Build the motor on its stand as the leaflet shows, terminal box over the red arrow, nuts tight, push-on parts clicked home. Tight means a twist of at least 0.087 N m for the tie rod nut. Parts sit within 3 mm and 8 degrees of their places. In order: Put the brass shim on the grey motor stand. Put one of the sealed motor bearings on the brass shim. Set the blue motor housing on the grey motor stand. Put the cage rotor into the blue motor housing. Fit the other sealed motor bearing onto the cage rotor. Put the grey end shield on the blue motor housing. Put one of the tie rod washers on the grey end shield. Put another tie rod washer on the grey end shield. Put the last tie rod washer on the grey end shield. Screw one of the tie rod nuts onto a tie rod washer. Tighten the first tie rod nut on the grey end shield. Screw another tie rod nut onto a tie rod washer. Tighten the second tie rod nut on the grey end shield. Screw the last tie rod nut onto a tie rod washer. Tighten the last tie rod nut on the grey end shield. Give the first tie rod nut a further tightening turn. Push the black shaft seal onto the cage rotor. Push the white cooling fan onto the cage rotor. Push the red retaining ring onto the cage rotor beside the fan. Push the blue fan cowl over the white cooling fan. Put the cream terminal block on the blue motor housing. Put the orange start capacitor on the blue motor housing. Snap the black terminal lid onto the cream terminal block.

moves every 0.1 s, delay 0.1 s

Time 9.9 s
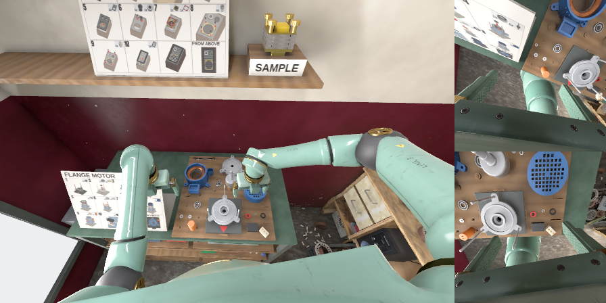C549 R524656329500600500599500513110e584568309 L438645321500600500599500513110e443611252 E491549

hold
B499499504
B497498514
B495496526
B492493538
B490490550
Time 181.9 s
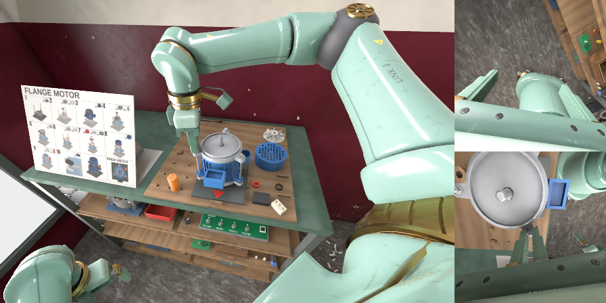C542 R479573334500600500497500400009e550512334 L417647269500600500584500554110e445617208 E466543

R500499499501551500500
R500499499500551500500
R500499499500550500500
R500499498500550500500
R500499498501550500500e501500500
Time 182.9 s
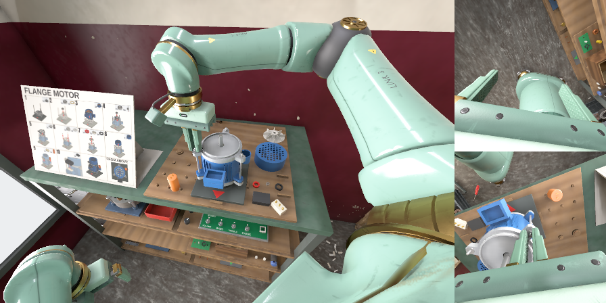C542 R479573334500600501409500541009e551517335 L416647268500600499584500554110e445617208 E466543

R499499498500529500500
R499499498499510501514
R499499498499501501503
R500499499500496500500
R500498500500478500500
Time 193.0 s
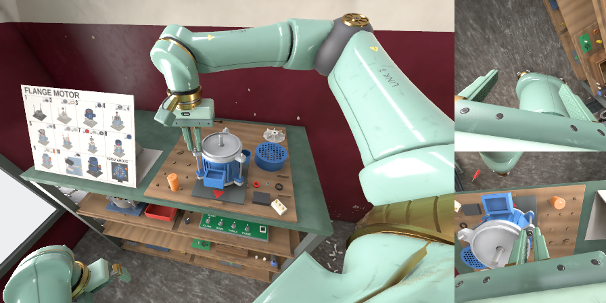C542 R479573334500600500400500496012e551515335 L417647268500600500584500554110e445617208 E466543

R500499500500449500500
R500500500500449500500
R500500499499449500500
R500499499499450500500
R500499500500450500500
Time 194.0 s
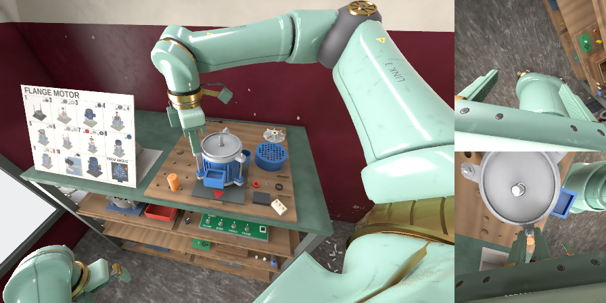C542 R479573334500600500542500409015e551511334 L417647269500600500584500554110e445617208 E466543

R500500500500490500485
hold
hold
hold
hold
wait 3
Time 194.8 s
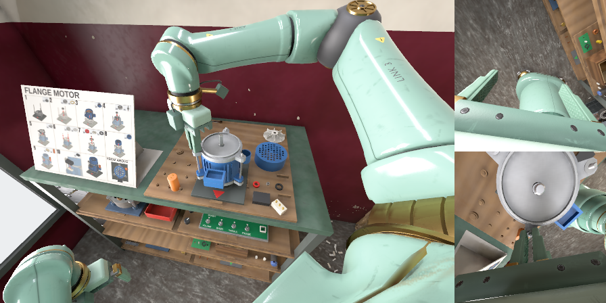C542 R479573334500600500564500423009e550511334 L417647269500600500584500554110e445617208 E466543

R500500500
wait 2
R500501500501522500500
R500501500501544500500
R500501500500550500500e501502501
R500500500500551501500
R500500500501551500500
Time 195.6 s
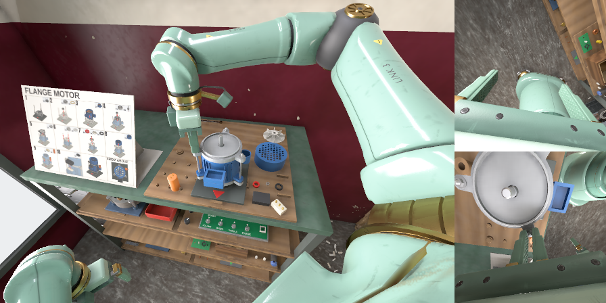C542 R479574335500600500507500400009e550512334 L416647269500600500584500554110e445617208 E466543

R500500499500550500500
R500500499500551500500
R500501499500551500500
R500500499500551500500
R500500499501551500500
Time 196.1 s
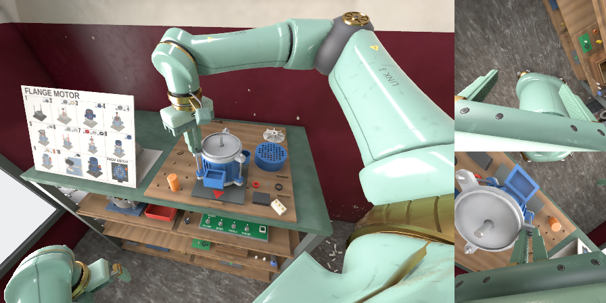C542 R479574335500600500421500439009e551515335 L416647269500600500584500554110e444617208 E466543

R500500499500551500500e500503501
R500500499500550500500
R500500499500550500500
R500500499500551500500
R500500499500551500500
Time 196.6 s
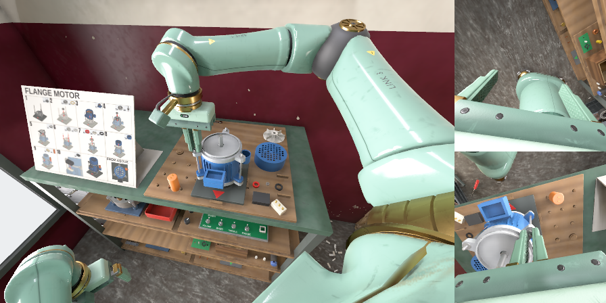C542 R479574335500600500405500531009e551517336 L416647269500600500584500554110e444617208 E466543

R500500499500548500500
R500500499500529500500
R499500499500509500514
R499500499500501500503
R500500499500496500500
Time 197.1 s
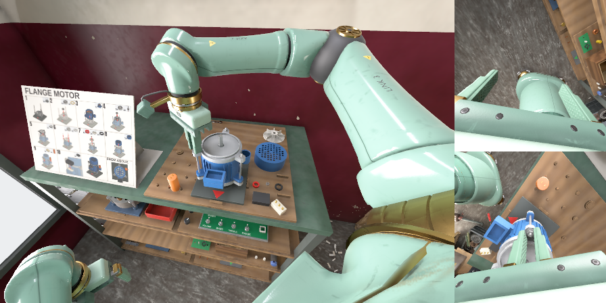C542 R479574334500600500436500577023e551519336 L416647269500600500584500554110e444617208 E466543

R501498500500478500500
R501496500500459500500
R500497500500451500500
R500499499499449500500
R500500499499449500500e501491497
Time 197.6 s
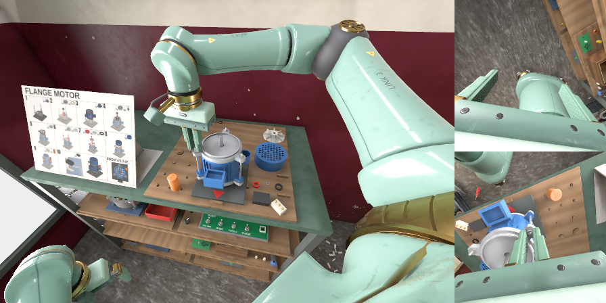C542 R479573334500600500403500525012e551517336 L416647269500600500584500554110e444617208 E466543

R500499500500449500503
R500499500500450500500
R500499500500450500500
R500500499500449500500
R501500499500449500500
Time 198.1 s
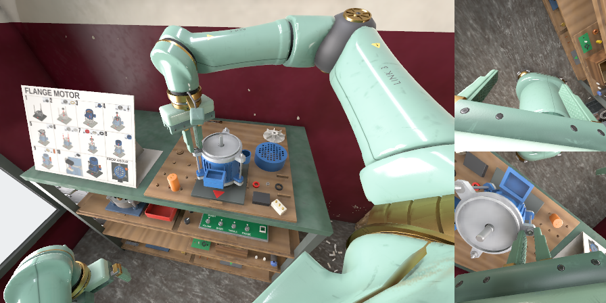C542 R479573334500600500425501433015e550514334 L417647269500600500584500554110e445617208 E466543

R500499500500449500500
R500499500499449500500
R500499499499450500500
R500500499500449500500
R501502500500449500500
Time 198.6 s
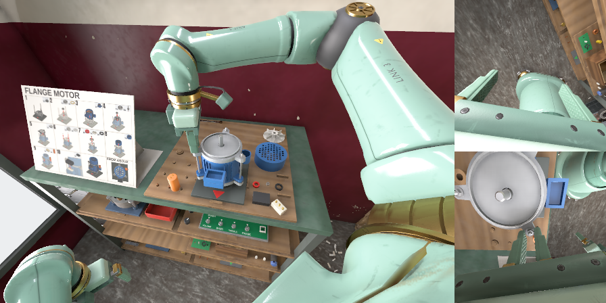C542 R479573334500600500514500401015e550512334 L417647269500600500584500554110e445617208 E466543

R501502500500453500500
R500501500500471500500
R500500500500491500485
hold
hold
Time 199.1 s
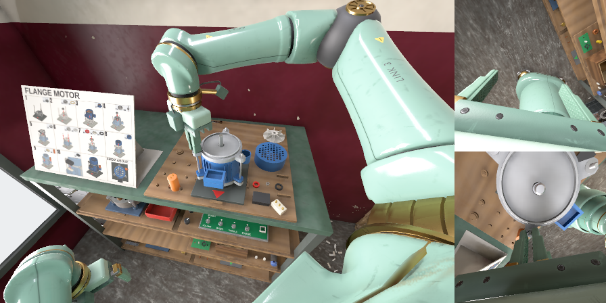C542 R479574334500600501564500424009e550511334 L417647269500600500584500554110e445617208 E466543

R500500500
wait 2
R500500500500525500500
R500500500500547500500
R500500500500540500500
R500500500500526500500
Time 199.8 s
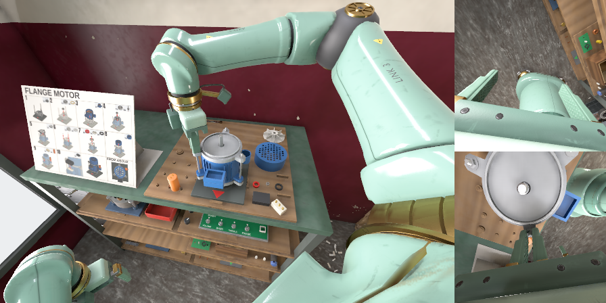C542 R479574334500600500532500405009e550512334 L417647269500600500584500554110e445617208 E466543

R500500500500525500500
R500500500501530500500
R500500500501533500500
R500500499500534500500e501500500
R500500499500534501500
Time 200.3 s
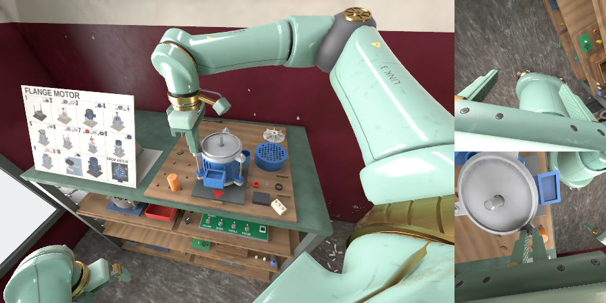C542 R479574334500600500476500403009e550513335 L417647269500600500584500554110e445617208 E466543

R500500499501532500500
R500500499500520500500
hold
R500500499500501500500
hold
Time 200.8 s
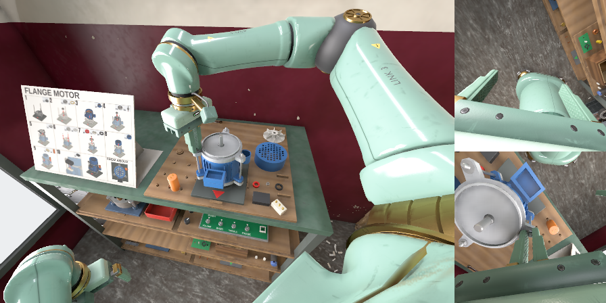C542 R479574334500600500437500422009e551514335 L417647269500600500584500554110e445617208 E466543

hold
R500500499500500500515
R500500499500500500503
hold
hold
hold
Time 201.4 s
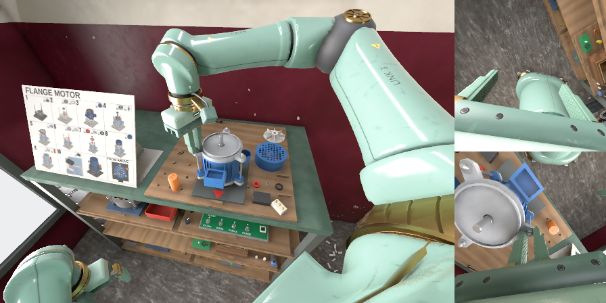C542 R479574334500600500437500422012e551514335 L417647269500600500584500554110e445617208 E466543

hold
hold
hold
R500499500500500500488
hold
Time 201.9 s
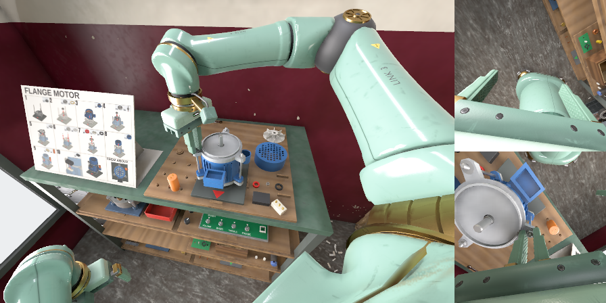C542 R479574334500600500437500422012e551514335 L417647269500600500584500554110e445617208 E466543

hold
hold
R500499499500506500500
R500499499500518500500
R500499499500519500500
R500499499500510500500
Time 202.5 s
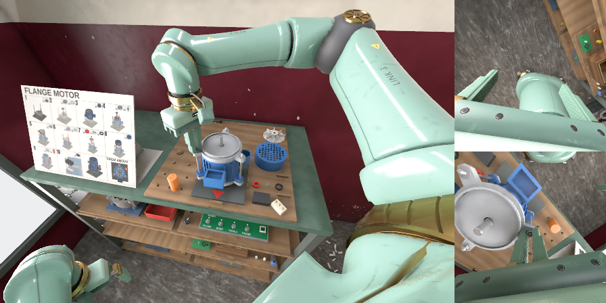C542 R479574334500600500428500430009e551514335 L417647269500600500584500554110e445617208 E466543

hold
hold
R500499499500501500515
R500499499500501500503
hold
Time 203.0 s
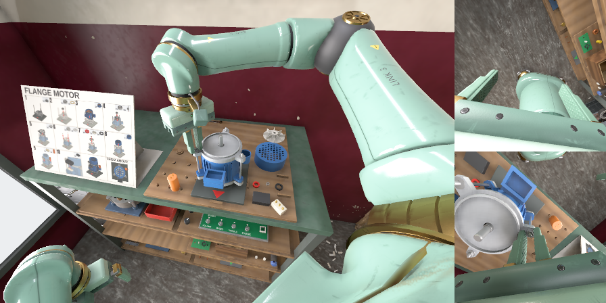C542 R479574334500600500423500436023e551514335 L417647269501600500584500554110e445617208 E466543

hold
hold
hold
hold
R501489500
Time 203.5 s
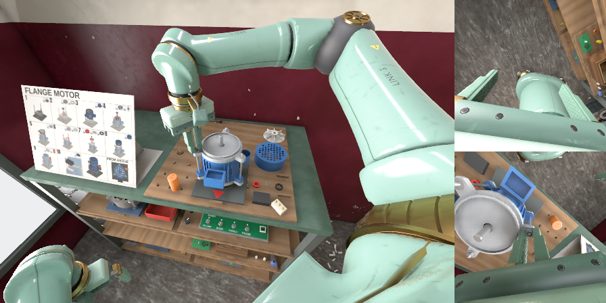C542 R479574334500600500422500437012e551514335 L417647269501600500584500554110e445617208 E466543

R501479500
R507477499
R515479499
R529484501
R542490501500501500500
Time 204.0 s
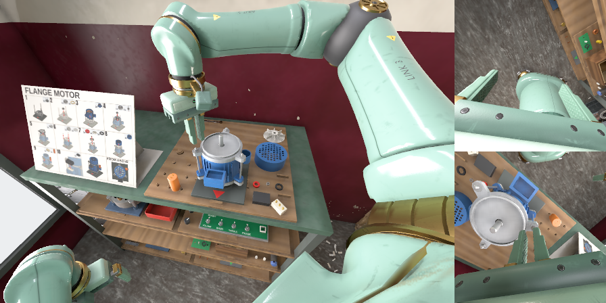C542 R482565334500600500422500437012e554510333 L417647269501600500584500554110e445617208 E466543

R550497501
R553505501500501499509
R552515501500501499500
R549524500500501499500
R542534500500501499500
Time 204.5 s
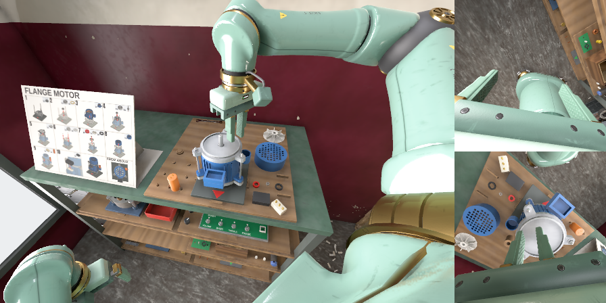C542 R509566335499600501421500438021e581515328 L417647269501600500584500554110e445617208 E466543

R535542500
R530547500500501499500
R526548500
R524547500e519521489
R521542500e517516489
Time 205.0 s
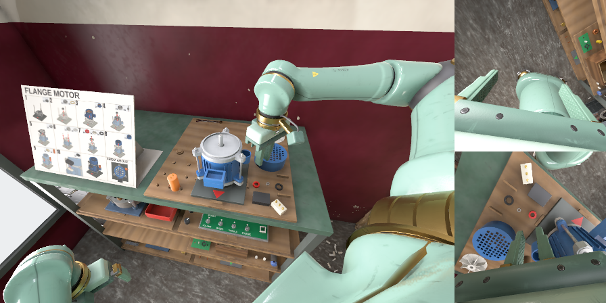C542 R527589334500600500420500440021e598530322 L417647269501600500584500554110e445617208 E466543

R516532500
R510520500500501500500
R505510500
hold
hold
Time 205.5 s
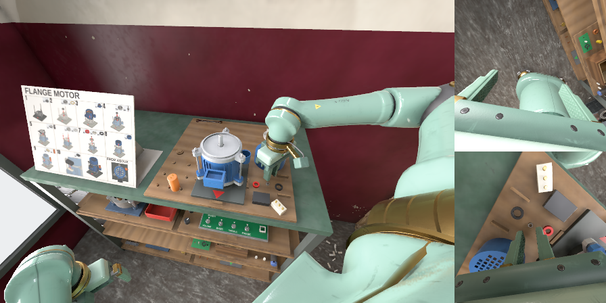C542 R535605335500600500420500440021e604536318 L416647269500600500584500554110e444617208 E466543

hold
R500508500
R500517499
R500520499
R499518499e498508502
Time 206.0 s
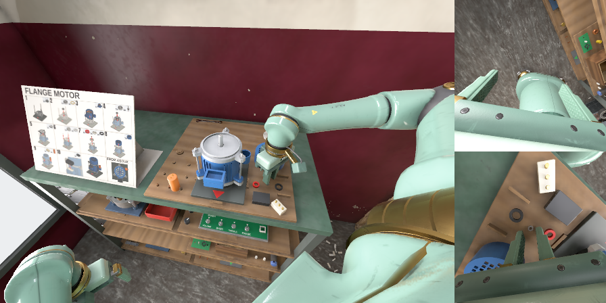C542 R535610335500600500420500440021e603537319 L416647269500600500584500554110e444617208 E466543

R499513499e498507502
R500508500
hold
R500501500500500501479
hold
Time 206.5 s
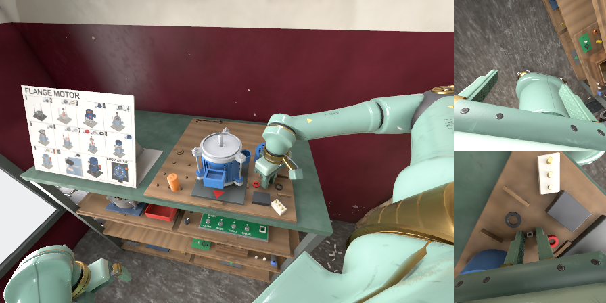C542 R535615335500600500420500440021e602539320 L417647269500600500584500554110e444617208 E466543

R501501500
hold
R501499500
R501490500
R500478499500498500500
R496468498500486500500
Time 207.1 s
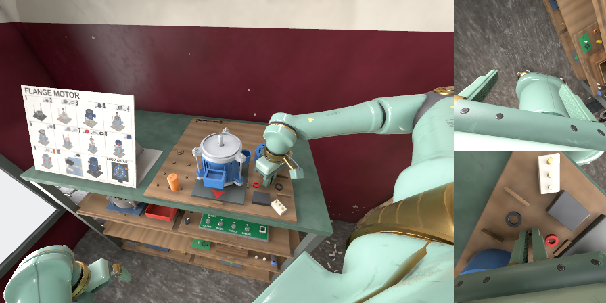C542 R535613335500600500420500440009e603539319 L416647269500600499584500554110e444617208 E466543

R492464497500473499500
R489466497500462499500
R487469496500454500500
R486470495499452500500e488484509
R486470496499452499500e487481508 Le501500501
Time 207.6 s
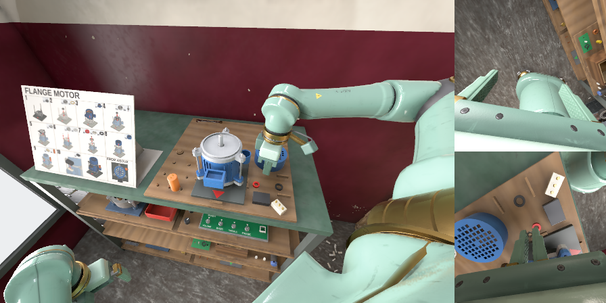C542 R530595333500600501465501407009e601534320 L417647269500600500584500554110e444617208 E466543

R486470496500451500500e487481506
R486470496500452500500
R486470495499452500500
R486471495499451500500
R486472496500451500500
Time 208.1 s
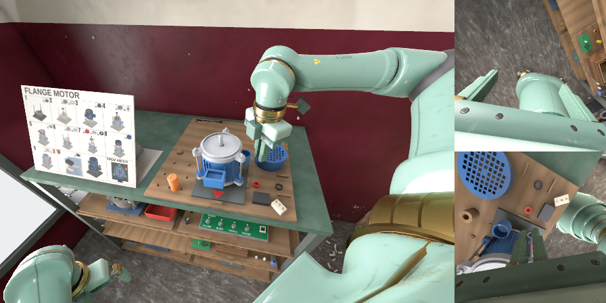C542 R522578331500600500554500416009e594524324 L417647269500600500584500554110e445617208 E466543

R486476496500452500500
R486484495500451500500e486483502
R486491496500452500500
R487495496500453500500
R488498496499457500500
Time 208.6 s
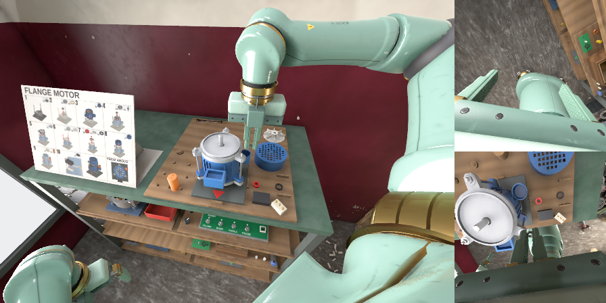C542 R514567329500600501600500495009e586514325 L417647269500600500584500554110e445617208 E466543

R491499497499467500500
R494499498500478500500
R498499499501489500500
hold
R500500499
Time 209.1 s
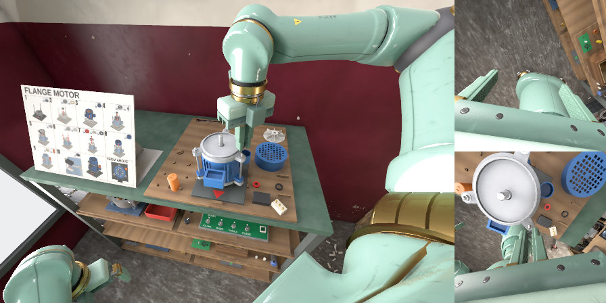C542 R510567328500600500588500547009e582512327 L417647269500600500584500554110e445617208 E466543

hold
R500501500
R500507500
R500512499
R500512499
R500510499
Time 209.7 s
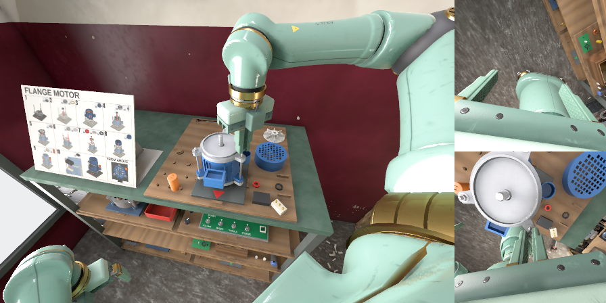C542 R510570328500600501588500547009e582513327 L417647269500600500584500554110e445617208 E466543

R500508499
R500506500
hold
R500501499
hold
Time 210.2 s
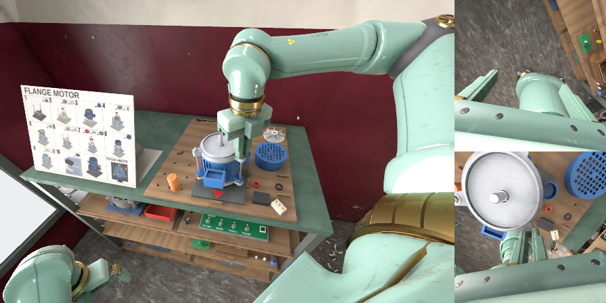C542 R510573328500600501588500547009e582515328 L417647269500600500584500554110e445617208 E466543

hold
R500500499499525500500e499499500
R500500499499550500500
R500500499500557500500
R500500499500557500500
R499500499500558500500
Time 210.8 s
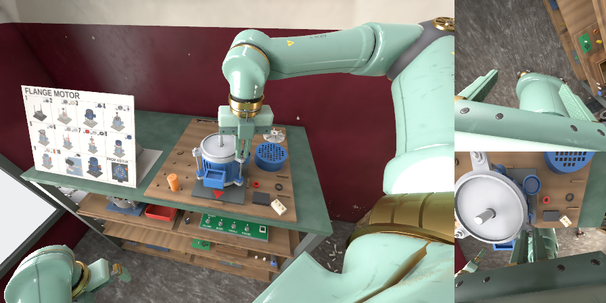C542 R510574328500600500599500489009e582516329 L416647269500600499584500554110e444617208 E466543

R499500499501558500500
R499500499501558500500e500502501
R499500499500558501500
R500500499500558501500
R500500499500558500500
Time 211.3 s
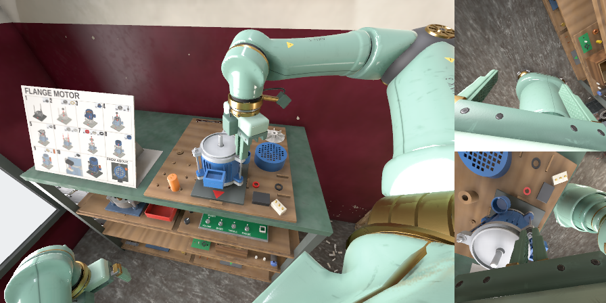C542 R510574328500600500533500406009e581519329 L416647269500600500584500554110e444617208 E466543

R500500499500558500500e499501500
R500500500501558500500
R500500500501558500500
R500500500500558500500
R500500499500558500500
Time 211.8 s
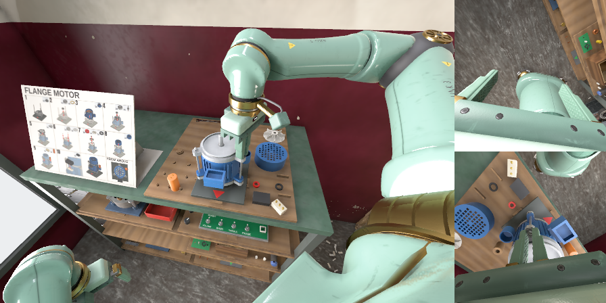C542 R510574328500600500429500429009e582520330 L417647269501600500584500554110e445617208 E466543

R500500499500558500500
R500500499500558500500
R500500499500558500500
R500500499500557500500e499503501
R500500499500558500500
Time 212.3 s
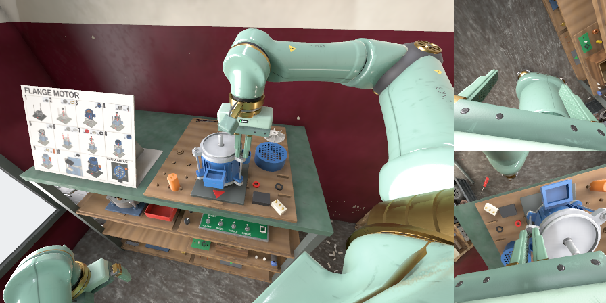C542 R510574328500600500406500533009e582524331 L417647269500600500584500554110e445617208 E466543

R500500499500558500500
R500500499500557500500
R500500499500553500500
R500499499500545500500e499501501
R500499499500526500500
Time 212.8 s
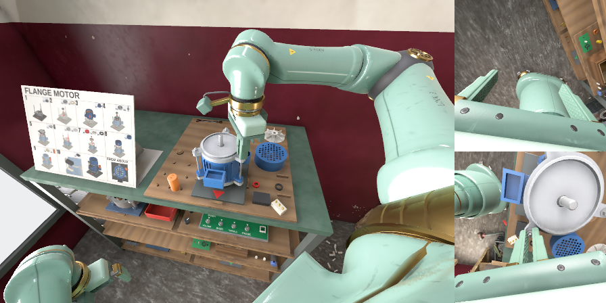C542 R510574328500600500485500599009e581527331 L416647269500600500584500554110e445617208 E466543

R500499499500508500514
R500499499500501500503
R500499499500496500500
R500496499500476500500
R500494499500454500500
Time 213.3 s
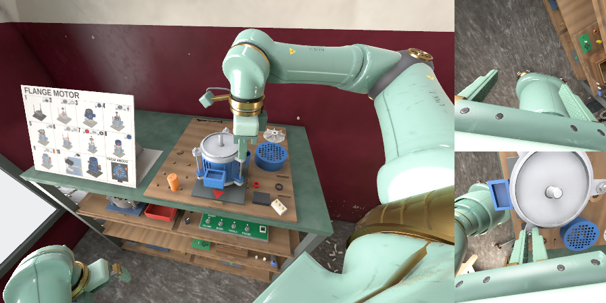C542 R510574328500600500506500600009e581527331 L417647269500600500584500554110e445617208 E466543

R500494499500445500500
R500498499499444500500
R500499500499444500500
R500500500500443500503e502493498
R500500500500443500500
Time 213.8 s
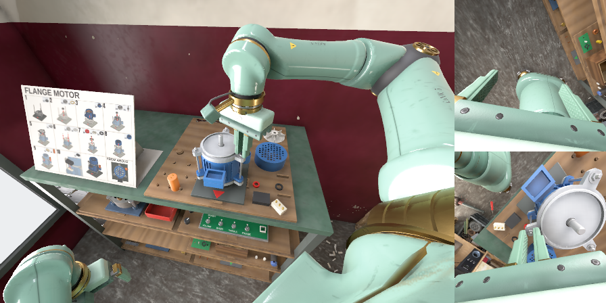C542 R510572328500600500420500560012e581524331 L417647269500600500584500554110e445617208 E466543

R500499499500444500500
R500499500500444501500
R500500500500444500500
R501500499500444500500e500494498
R500499499500444500500
